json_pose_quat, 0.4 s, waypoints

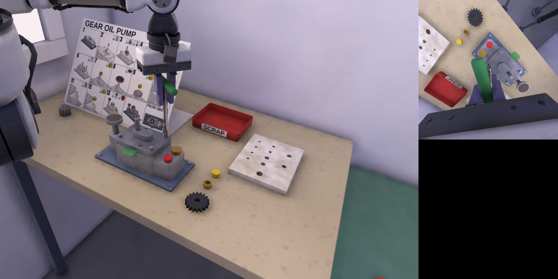R 622 19 197, -2 -1 -100, -83 55 1, 16. Base. Camera 124 -336 517, 74 34 -58, 46 -88 7
{"arm": {"position": [0.622, 0.019, 0.197], "rotation": [0.011, 0.473, -0.881, 0.003], "gripper": 0.016}, "base": [0.000, 0.000, 0.000]}

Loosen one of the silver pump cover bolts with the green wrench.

{"arm": {"position": [0.623, 0.020, 0.197], "rotation": [0.010, 0.541, -0.841, 0.003], "gripper": 0.000}}
